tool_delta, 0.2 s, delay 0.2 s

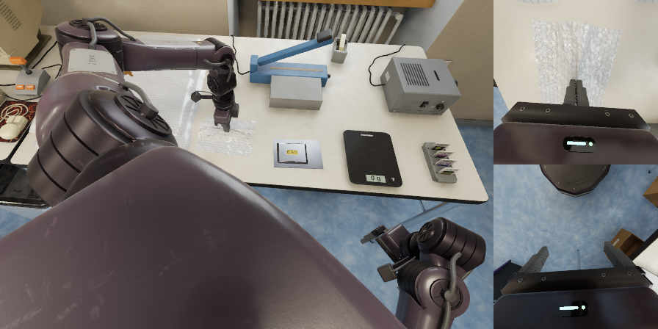R 326 603 75, 0 100 -1, -50 1 87, 110. L -72 674 533, -1 100 0, 16 0 99, 1. Camera 1455, 0 87 49, 100 0 0

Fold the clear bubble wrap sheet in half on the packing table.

R500499500500500500500 L500500425500500500499
